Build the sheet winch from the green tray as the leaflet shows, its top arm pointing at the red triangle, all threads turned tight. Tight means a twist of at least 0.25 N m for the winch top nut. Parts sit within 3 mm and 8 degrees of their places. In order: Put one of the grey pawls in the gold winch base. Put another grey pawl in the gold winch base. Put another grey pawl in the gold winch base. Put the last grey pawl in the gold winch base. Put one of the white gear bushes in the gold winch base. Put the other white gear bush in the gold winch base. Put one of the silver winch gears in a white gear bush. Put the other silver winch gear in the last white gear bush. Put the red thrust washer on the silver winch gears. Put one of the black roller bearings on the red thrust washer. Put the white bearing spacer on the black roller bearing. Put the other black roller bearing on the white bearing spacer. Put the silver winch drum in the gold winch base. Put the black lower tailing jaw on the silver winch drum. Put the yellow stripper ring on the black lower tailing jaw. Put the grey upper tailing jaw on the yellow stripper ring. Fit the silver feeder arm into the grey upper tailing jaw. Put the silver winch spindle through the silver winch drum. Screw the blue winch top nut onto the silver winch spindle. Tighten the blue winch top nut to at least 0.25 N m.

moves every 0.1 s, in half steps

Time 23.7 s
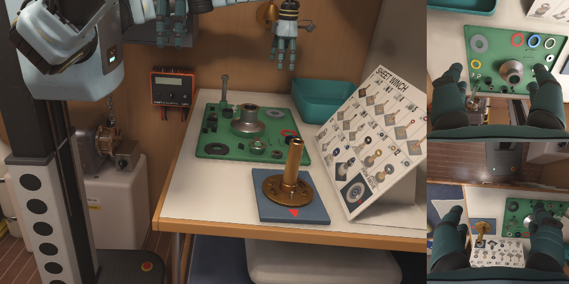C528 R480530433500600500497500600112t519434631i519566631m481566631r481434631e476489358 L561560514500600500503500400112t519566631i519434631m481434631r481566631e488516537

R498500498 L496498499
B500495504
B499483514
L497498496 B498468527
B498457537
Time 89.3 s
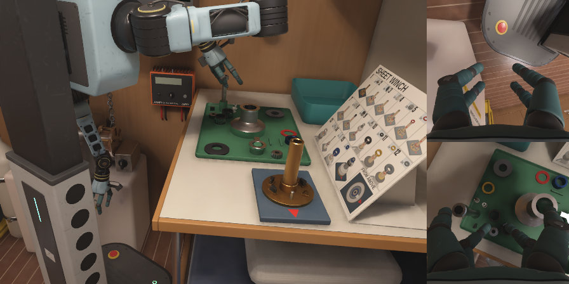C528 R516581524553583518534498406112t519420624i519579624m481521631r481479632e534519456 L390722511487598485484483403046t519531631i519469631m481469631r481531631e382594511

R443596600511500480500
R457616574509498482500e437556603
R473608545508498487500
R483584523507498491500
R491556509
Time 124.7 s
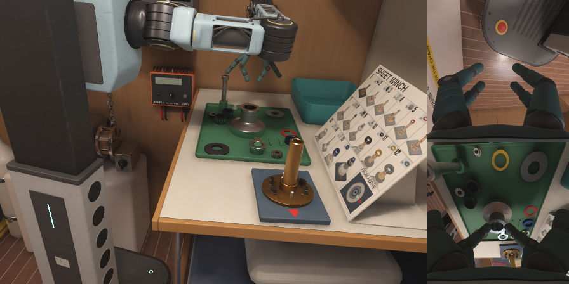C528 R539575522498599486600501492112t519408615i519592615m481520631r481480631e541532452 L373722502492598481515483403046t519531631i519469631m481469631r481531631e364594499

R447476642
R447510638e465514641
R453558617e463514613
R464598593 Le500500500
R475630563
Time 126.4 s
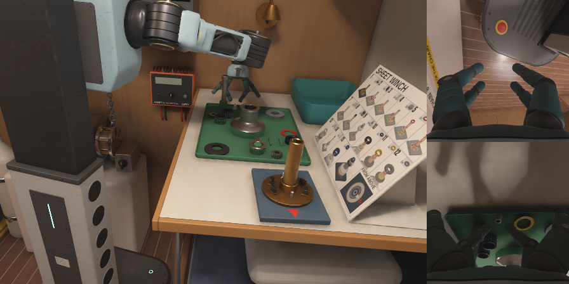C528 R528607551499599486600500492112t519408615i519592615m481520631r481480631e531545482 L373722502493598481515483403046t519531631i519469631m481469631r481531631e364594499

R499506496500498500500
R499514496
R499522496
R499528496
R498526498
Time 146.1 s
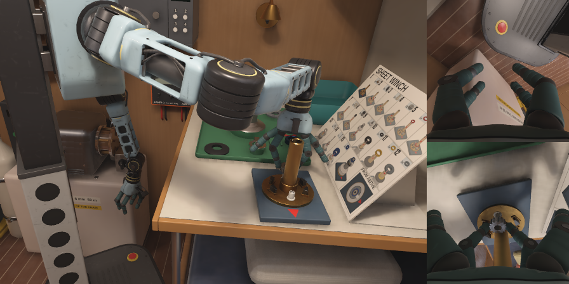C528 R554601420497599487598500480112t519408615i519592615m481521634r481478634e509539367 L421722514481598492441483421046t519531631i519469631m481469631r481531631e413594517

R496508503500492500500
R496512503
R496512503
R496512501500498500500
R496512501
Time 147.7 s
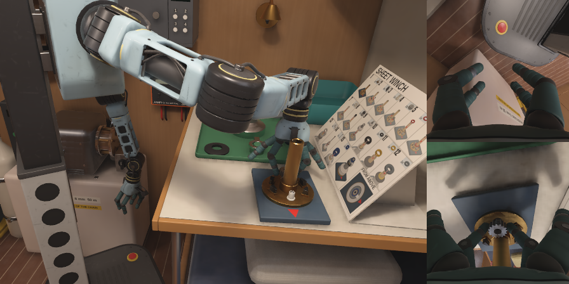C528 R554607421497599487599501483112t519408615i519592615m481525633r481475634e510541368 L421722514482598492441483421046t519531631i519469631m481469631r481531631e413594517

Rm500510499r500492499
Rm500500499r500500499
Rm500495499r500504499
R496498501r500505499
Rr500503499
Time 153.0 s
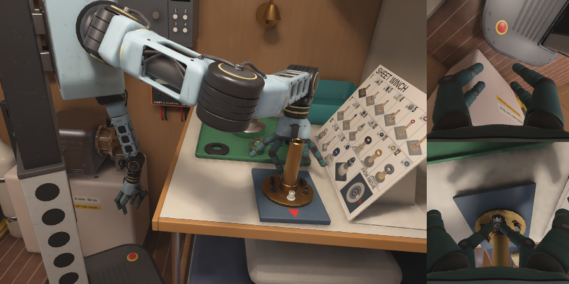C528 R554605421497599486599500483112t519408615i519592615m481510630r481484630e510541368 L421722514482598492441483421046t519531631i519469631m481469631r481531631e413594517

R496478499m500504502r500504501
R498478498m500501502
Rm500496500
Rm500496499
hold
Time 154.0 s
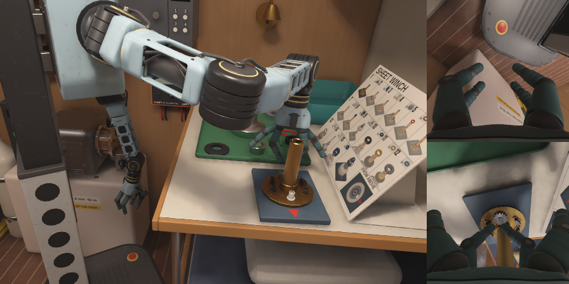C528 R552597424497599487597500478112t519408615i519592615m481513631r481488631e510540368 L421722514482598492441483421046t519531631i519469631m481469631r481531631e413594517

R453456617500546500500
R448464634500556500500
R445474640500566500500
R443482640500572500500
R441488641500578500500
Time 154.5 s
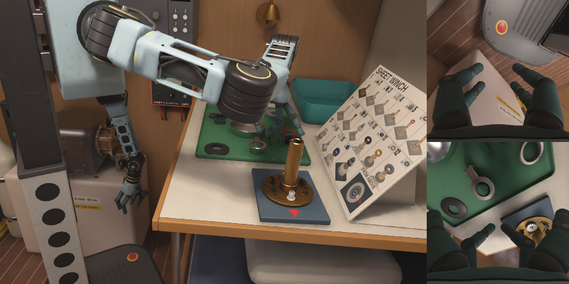C528 R542592451492599489580500440112t519408615i519592615m481513631r481488631e518544384 L421722514481598492441483421046t519531631i519469631m481469631r481531631e413594517

R441490639500584500500e524504604
R439492639500588500500e520498602 Le500500500
R438490637500590500500
R436492635500590500500
R436492633502590500500
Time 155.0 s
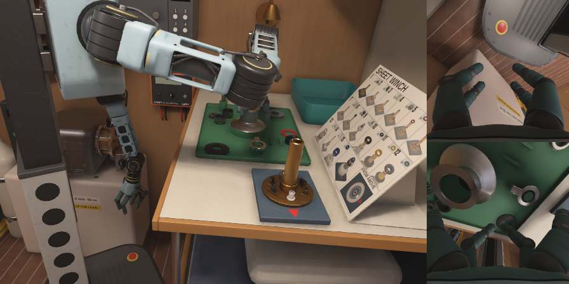C528 R530590479486599495530500405112t519408615i519592615m481513631r481488631e522545406 L421722514482598492441483421046t519531631i519469631m481469631r481531631e413594516

R434496634502588500500
R432500634502584500500
R432512634502580500500
R431526630500576498500
R436554619502570498500
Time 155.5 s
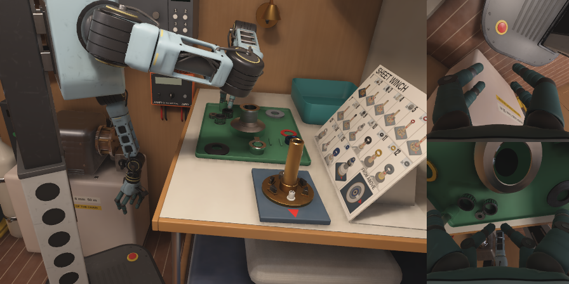C528 R517592507486599503474499403112t519408615i519592615m481513631r481488631e518547427 L421722514482598492441483421046t519531631i519469631m481469631r481531631e413594517

R443576604502560498500
R460584571502546500500
R476576540502532500500
R488554516502520500500
R497534505
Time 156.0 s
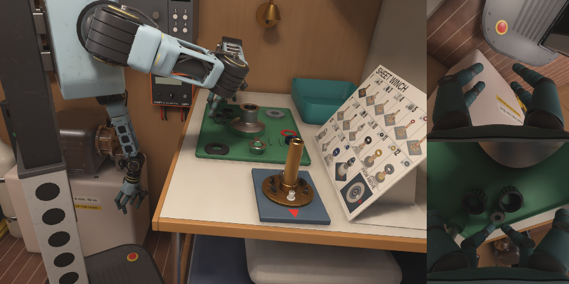C528 R510606519487599506449499414112t519408615i519592615m481513631r481488631e511552439 L421722514482598492441483421046t519531631i519469631m481469631r481531631e413594517

R498516500
hold
hold
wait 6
R499500496
hold
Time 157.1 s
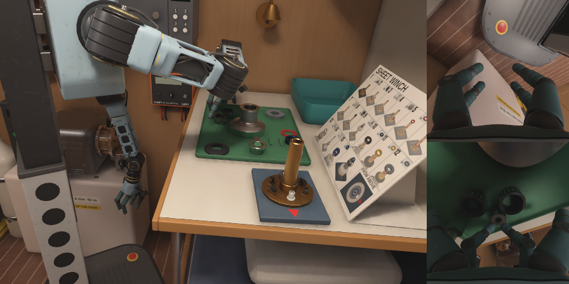C528 R511608519488599507449500414112t519408615i519592615m481513631r481488631e510553439 L421722514482598492441483421046t519531631i519469631m481469631r481531631e413594517

hold
hold
Rm500510500r500490500
Rm500513500r500487500
Rm500513500r500487500
Rm500510500r500490500
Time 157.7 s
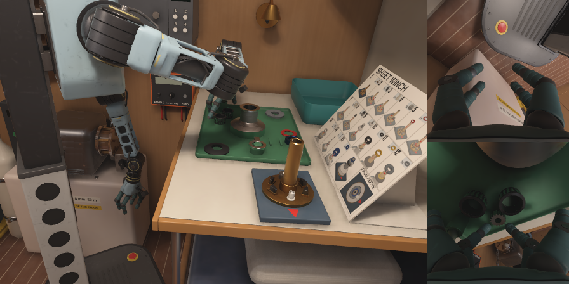C528 R511608519488599507449500414112t519408615i519592615m481523631r481477631e511553439 L421722514482598492441483421046t519531631i519469631m481469631r481531631e413594517

hold
hold
hold
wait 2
R499506496
R499512494502502498500
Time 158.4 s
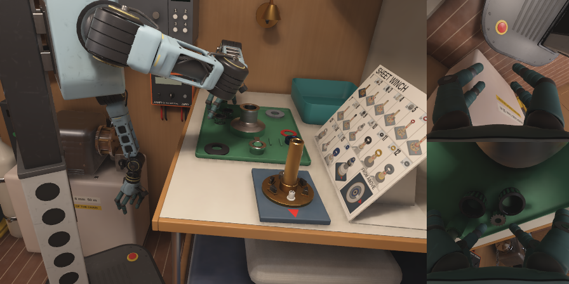C528 R511608519488599507448500414112t519408615i519592615m481528631r481472631e511553439 L421722514482598492441483421046t519531631i519469631m481469631r481531631e413594517

R499522494
R499526496
R500524498
R498518498
hold
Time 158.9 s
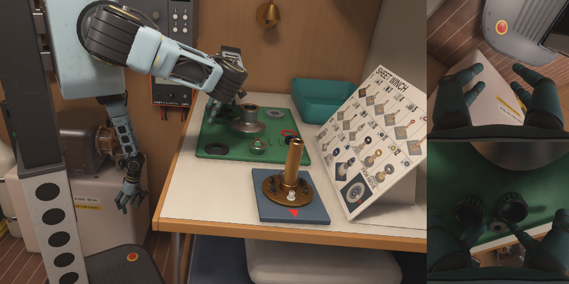C528 R511613518489599507448500415112t519408615i519592615m481528631r481472631e510555438 L421722514482598492441483421046t519531631i519469631m481469631r481531631e413594517

hold
hold
R500500498
hold
hold
Rm500486500r500514500
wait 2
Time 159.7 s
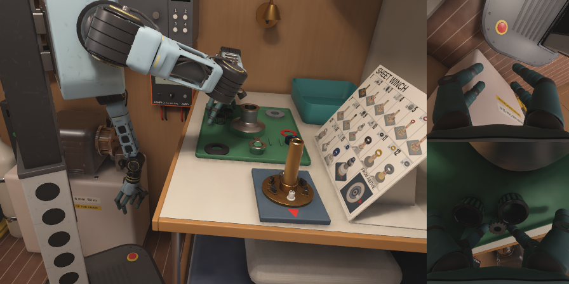C528 R511614518489599508448501415112t519408615i519592615m481522632r481478632e510555438 L421722514482598492441483421046t519531631i519469631m481469631r481531631e413594517

Rm500488498r500514498
Rm500483496r500517496
Rr500516496
hold
hold
Rr500516496
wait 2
R498490498
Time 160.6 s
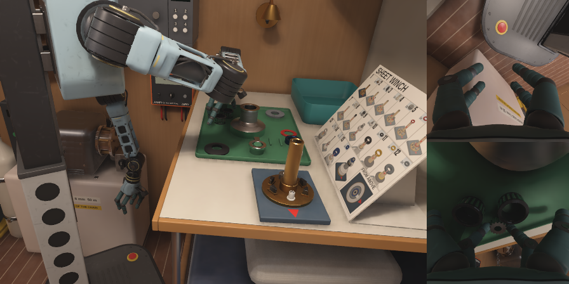C528 R511613518489599508448501415112t519408615i519592615m481521633r481479634e510555438 L421722514482598492441483421046t519531631i519469631m481469631r481531631e413594517

R499474492
R503444469498504498500
R509418440497508494500
R513406405495514493500e542482419
R517410378495520491500 Le500500500
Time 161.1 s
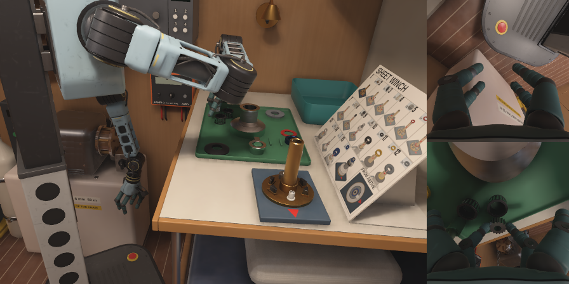C528 R512601508492599507444501417112t519408615i519592615m481521633r481478634e515552430 L421723514482598492441483421046t519531631i519469631m481469631r481531631e413594517

R521420361493526491500
R524430353493530493500
R527436348493534495500
R529442348494540499500
R529446346496546501500
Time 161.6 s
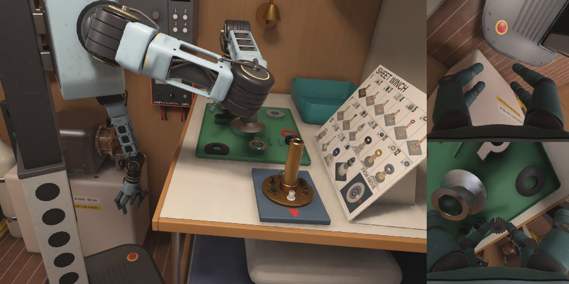C528 R518587479498600505426502433112t519408615i519592615m481521633r481478634e520549405 L421722514482598492441483421046t519531631i519469631m481469631r481531631e413594516

R530450343498550502500
R530452343498554502500
R528456344501556504500
R528460344503558504500
R526466342503558504500
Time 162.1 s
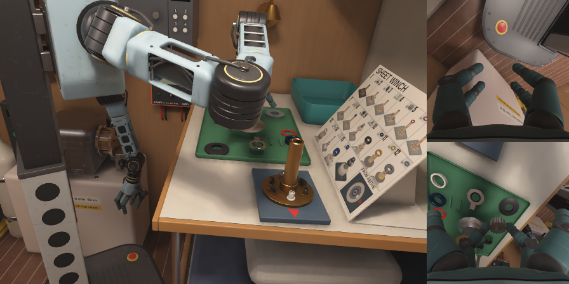C528 R525579448498600508406501465112t519408615i519592615m481521633r481478634e513542374 L421722514481598492441483421046t519531631i519469631m481469631r481531631e413594516

R524470340502556502500
R522476341504554501500
R520482341504552501500
R522490343502548502500
R527502346502544500500e375414440
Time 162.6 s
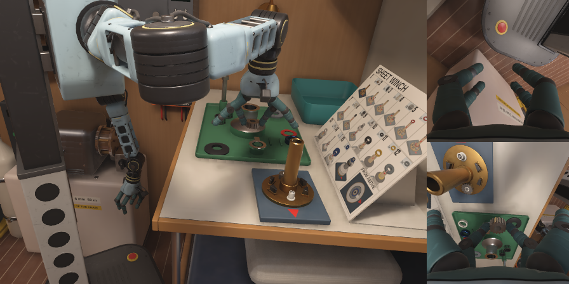C528 R530575416500599512400500500112t519408615i519592615m481521633r481478634e490523348 L421722514482598492441483421046t519531631i519469631m481469631r481531631e413594517

R536518353502540500500
R552540368502534498500
R568564390502528498500
R581588421
R585602450
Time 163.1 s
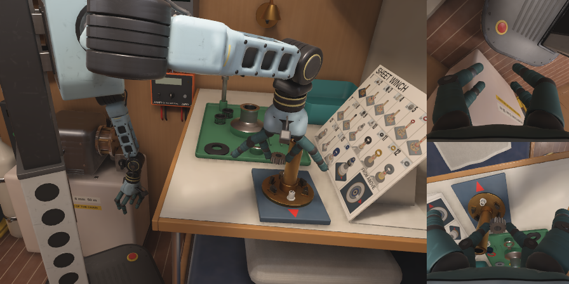C528 R543587393503599514402500521112t519408615i519592615m481521633r481478634e478515344 L421722514482598492441483421046t519531631i519469631m481469631r481531631e413594516

R573598474
R551582490500500498500
R528556500
R512534502
hold
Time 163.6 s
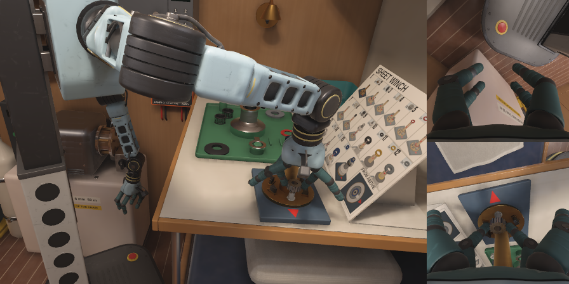C528 R552600391503599514402500521112t519408615i519592615m481521633r481478634e487522346 L421722514482598492441483421046t519531631i519469631m481469631r481531631e413594516

R500506502
R498502502
hold
hold
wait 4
R497496505
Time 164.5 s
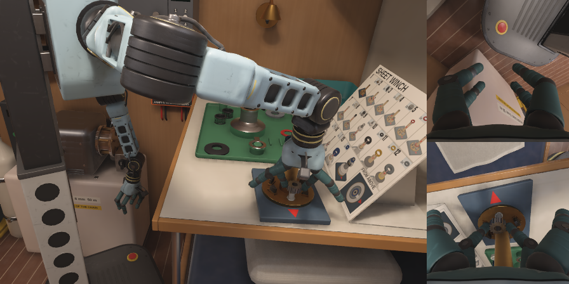C528 R552601391503599514402501521112t519408615i519592615m481521633r481478634e487522347 L421722514481598492441483421046t519531631i519469631m481469631r481531631e413594516

hold
hold
R496498503
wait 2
R496500501
R494504501500502500500
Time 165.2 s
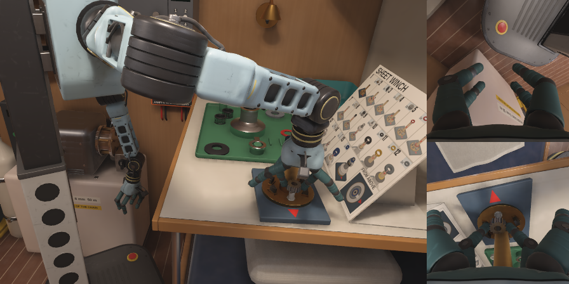C528 R552601391503599514402501521112t519408615i519592615m481521633r481478634e487522347 L421722514481598492441483421046t519531631i519469631m481469631r481531631e413594516

R492508499500506498500
R494510499
R494512499
R496512501
R496514503
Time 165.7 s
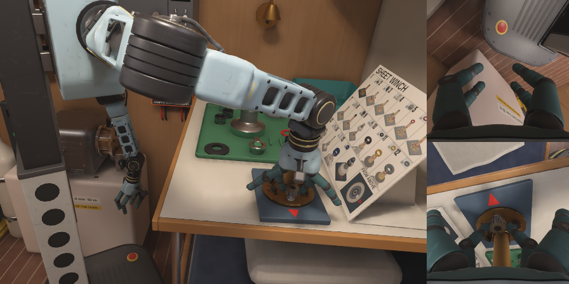C528 R551604391505599513403501523112t519408615i519592615m481521633r481478634e487522347 L421722514482598492441483421046t519531631i519469631m481469631r481531631e413594516

R498514502
R496516501
R498516500
R498518500
R498516500
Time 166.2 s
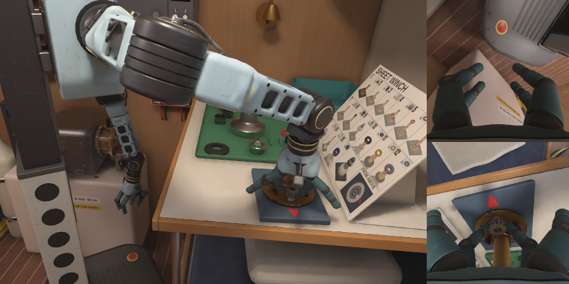C528 R551606391505599514403502523112t519408615i519592615m481521633r481479634e488523347 L421722514482598492441483421046t519531631i519469631m481469631r481531631e413594516

hold
hold
hold
Rm500506500r500495500
Rm500512500r500488500
Rm500515499r500485499
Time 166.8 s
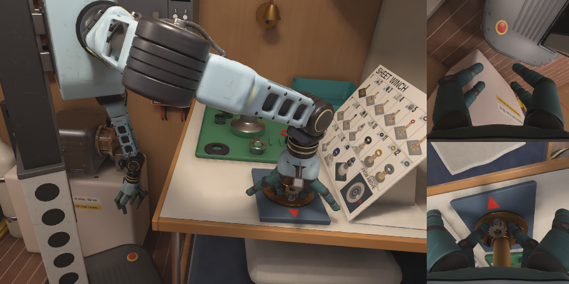C528 R551607391505599514403501523112t519408615i519592615m481527633r481473634e488523347 L421722514481598492441483421046t519531631i519469631m481469631r481531631e413594516

Rm500511499
Rm500503499r500499499
Rm500500499r500505499
Rm500495500r500507500
Rm500496500
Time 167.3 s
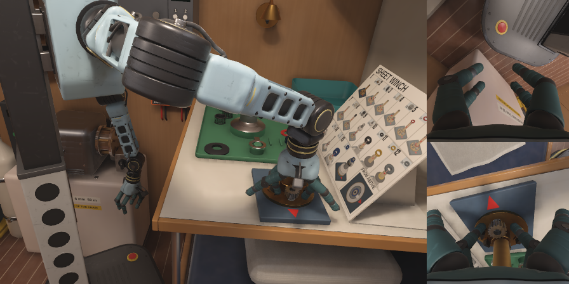C528 R551607391505599513403501523112t519408615i519592615m481529632r481470633e488523347 L421722514482598492441483421046t519531631i519469631m481469631r481531631e413594516

hold
Rr500501499
hold
Rm500500499
Rm500501499r500500499
hold
R498494502
R499488504
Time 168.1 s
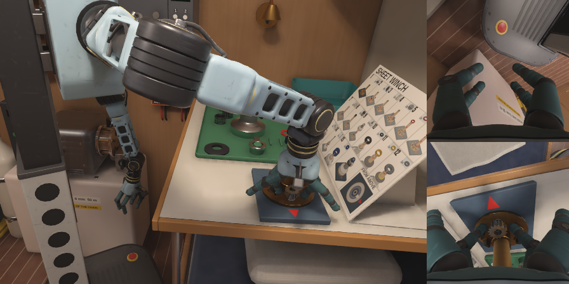C528 R551607391505599513403501523112t519408615i519592615m481528631r481472631e488523347 L421722514481598492441483421046t519531631i519469631m481469631r481531631e413594516

R499478504
R499470504
R498468502
R498472502
R498480500
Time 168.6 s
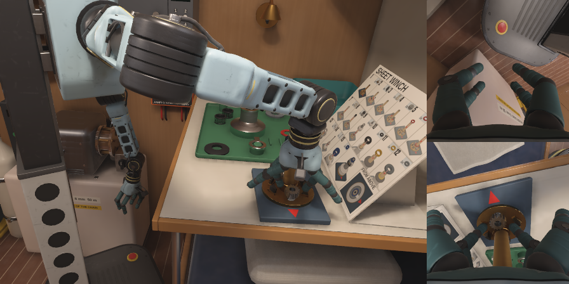C528 R551602392505599513403501523112t519408615i519592615m481529631r481472631e487522347 L421722514482598492441483421046t519531631i519469631m481469631r481531631e413594516

hold
hold
hold
hold
Rm500487500r500514500
hold
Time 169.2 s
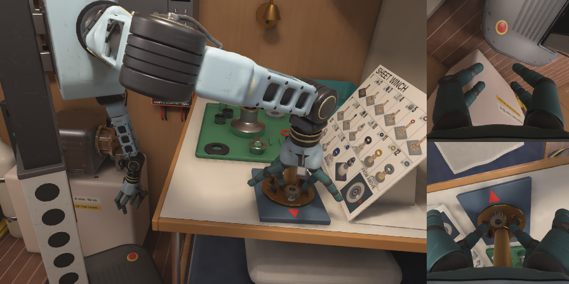C528 R551601392505599513403501523112t519408615i519592615m481524631r481477632e487522346 L421722514482598492441483421046t519531631i519469631m481469631r481531631e413594516

Rm500487500r500514499
Rm500491499
Rm500495500r500504500
hold
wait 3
R496502501
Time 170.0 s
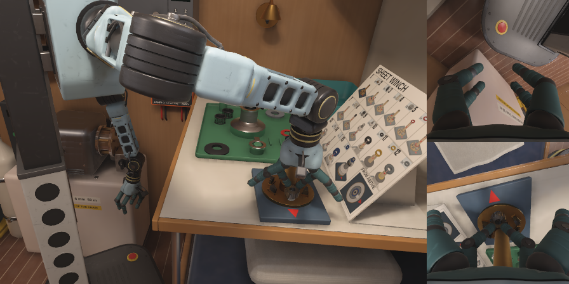C528 R551601392505599513403501523112t519408615i519592615m481513631r481488631e487522346 L421722514481598492441483421046t519531631i519469631m481469631r481531631e413594516

R496506501
R496510501
R498512500
R498514500
R498518500r500499500
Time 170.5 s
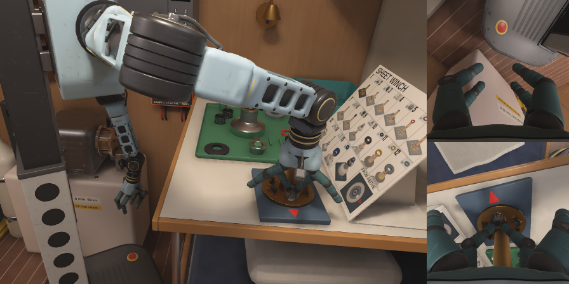C528 R551602392505599514403502523112t519408615i519592615m481513631r481488631e487522347 L421722514482598492441483421046t519531631i519469631m481469631r481531631e413594516

R498522502m500499500r500498500
R498526502
R498526502
R498528500
R498528500m500501501r500499502
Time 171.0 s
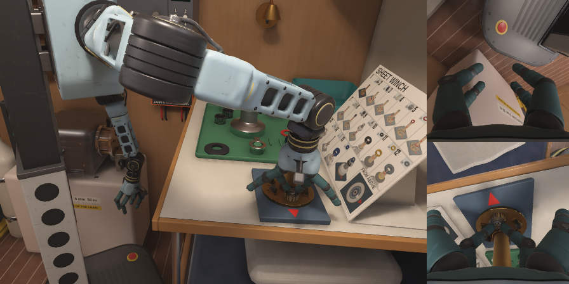C528 R551604392505599514403502523112t519408615i519592615m481512630r481487630e488523347 L420722514482598492441483421046t519531631i519469631m481469631r481531631e413594516

R498530500
R498532500
R500536498r500502500
R500542498m500503502
R500546498m500505503
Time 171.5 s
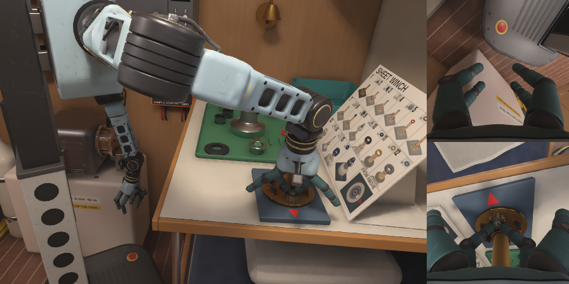C528 R551605392507599515403503524112t519408615i519592615m481511629r481486630e488523347 L420722514482598492441483421046t519531631i519469631m481469631r481531631e413594516

R506504499500500502500m500504504r500502501
Rm500502503
Rm500502503
R504506499498500500500
Rm500500501
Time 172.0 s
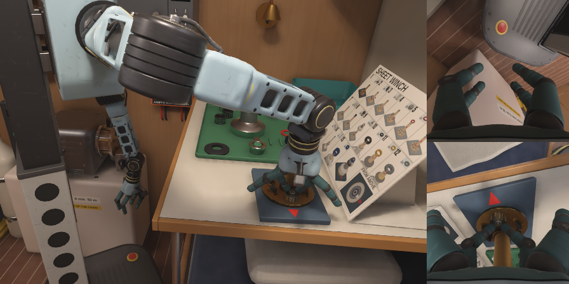C528 R552604392506599516403502523112t519408615i519592615m481513631r481488631e487522347 L421722514482598492441483421046t519531631i519469631m481469631r481531631e413594516

hold
R502500500m500499500
R502488500
R500480500m500499499
hold
